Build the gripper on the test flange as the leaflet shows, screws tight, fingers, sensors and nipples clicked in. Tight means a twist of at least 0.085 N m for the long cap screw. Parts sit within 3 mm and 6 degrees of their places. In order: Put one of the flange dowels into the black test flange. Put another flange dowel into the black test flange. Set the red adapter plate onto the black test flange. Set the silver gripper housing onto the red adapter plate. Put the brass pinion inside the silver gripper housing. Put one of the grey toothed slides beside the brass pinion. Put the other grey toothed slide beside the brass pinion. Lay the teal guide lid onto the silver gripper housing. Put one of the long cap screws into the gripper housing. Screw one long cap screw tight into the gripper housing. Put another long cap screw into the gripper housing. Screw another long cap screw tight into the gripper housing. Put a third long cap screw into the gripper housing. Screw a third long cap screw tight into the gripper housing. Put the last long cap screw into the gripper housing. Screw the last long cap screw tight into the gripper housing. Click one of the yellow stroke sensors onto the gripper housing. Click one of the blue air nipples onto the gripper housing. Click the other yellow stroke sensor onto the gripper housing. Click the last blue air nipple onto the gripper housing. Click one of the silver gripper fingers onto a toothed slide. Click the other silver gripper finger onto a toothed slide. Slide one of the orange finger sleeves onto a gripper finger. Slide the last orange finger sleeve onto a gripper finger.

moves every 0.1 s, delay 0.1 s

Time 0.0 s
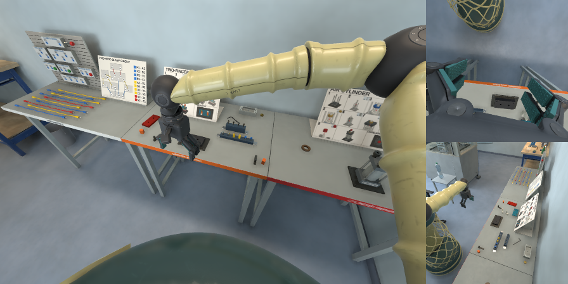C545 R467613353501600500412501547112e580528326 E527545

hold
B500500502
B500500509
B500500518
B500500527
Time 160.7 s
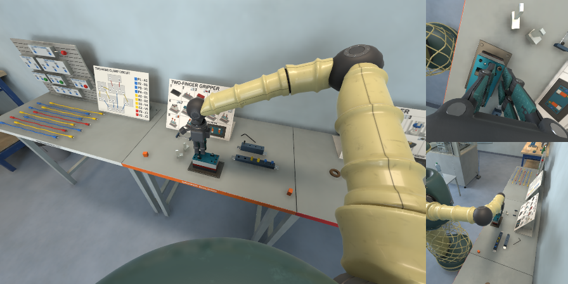C545 R482649389500600501520499598018e589543361 E494545

R513483504499516500500e512494494
R520489506499524500500
R526494509500531500500
R528497510500534500500
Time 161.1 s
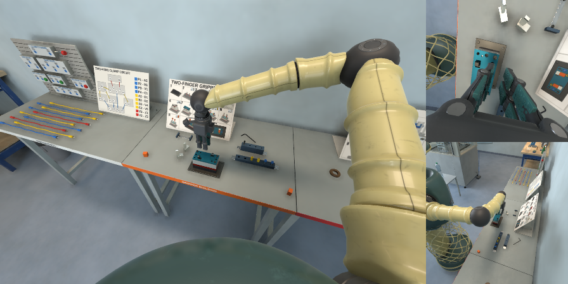C545 R489642391500600500548500588022e596539357 E494545

R529499509500535500500
R529499510500536500500
R530501510500536500504
R529502510500535500500e519499490
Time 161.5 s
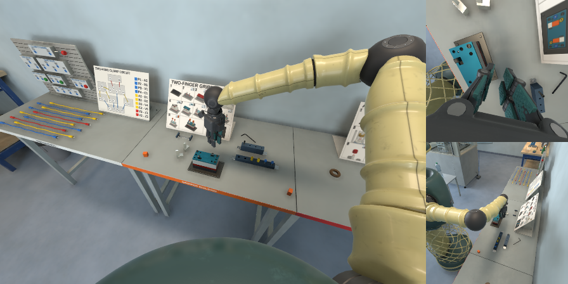C545 R503641395500600500587500550022e605536352 E494545

R529502510500535500500e519500490
R529503509500536500500e517499490
R529505509500536500500e515499491
R529507510500536499500e516500491
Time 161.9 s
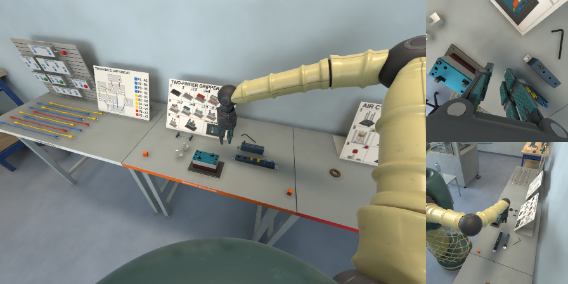C545 R514642399500600500600500504026e612536348 E494545

R529507510500535499500e514500492
R529508510500534500505
R528508509500533500500
R522507507500528500500
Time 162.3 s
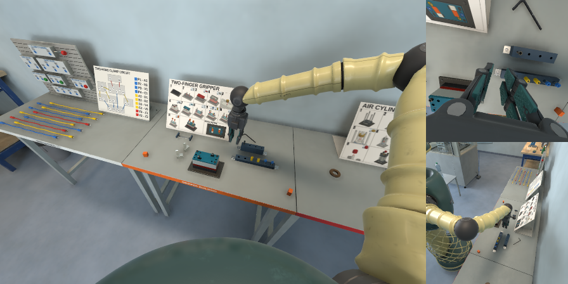C545 R529646404500600500584500446031e620537344 E494545

R515505505500519499497
R508503503500511499500
hold
hold
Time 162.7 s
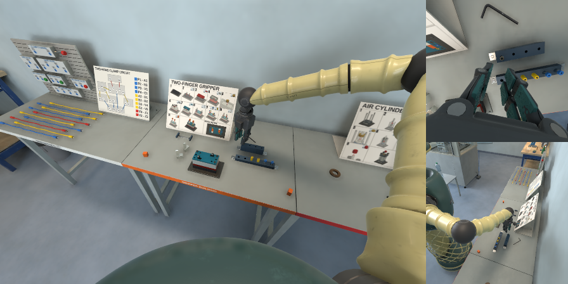C545 R535648405500600500567500426028e621537343 E494545

R500500500
hold
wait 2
R501503501501500500503
R502506503501500500494
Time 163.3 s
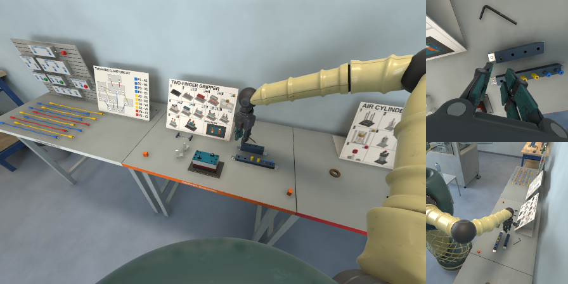C545 R535649406501600500567500426028e621537343 E494545

R504511504
R505515505500500500490
R504516504
R502513502
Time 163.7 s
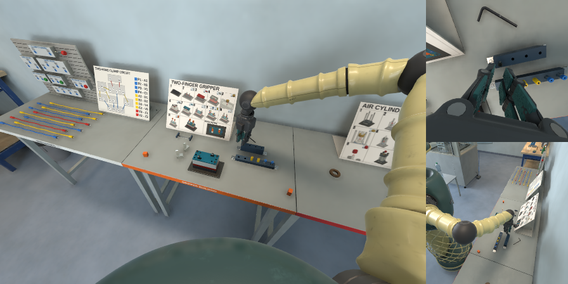C545 R537654407501600501567500426020e621540344 E494545

R500509501
R499505500
hold
hold
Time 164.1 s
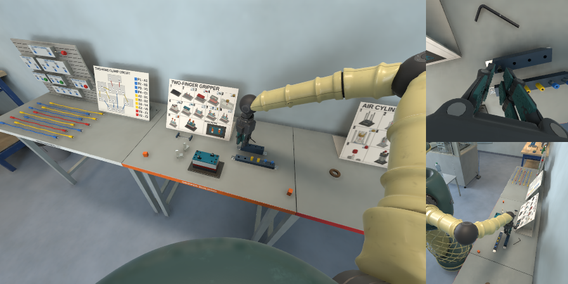C545 R537658408501600501567500426020e621542345 E494545

R500499500500500500479
hold
hold
hold
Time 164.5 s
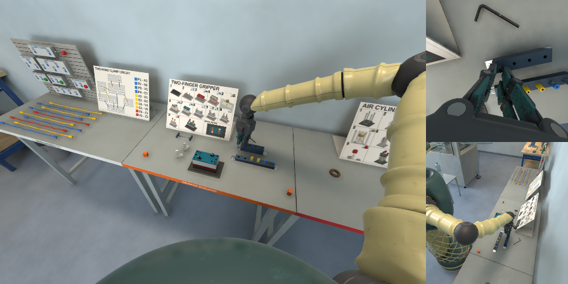C545 R538658408501600501567500426009e621542345 E494545

hold
hold
R499496500
R499491500
R500485499
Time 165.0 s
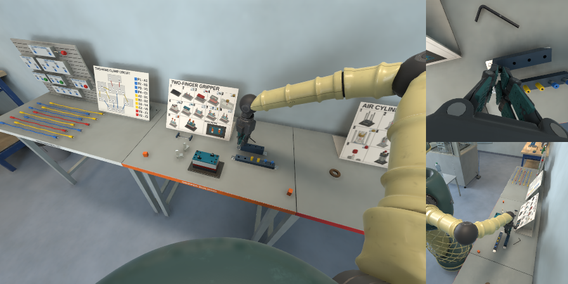C545 R537657408501600501567500426008e621541345 E494545

R500480499
R500476500
R499474500
R499474499
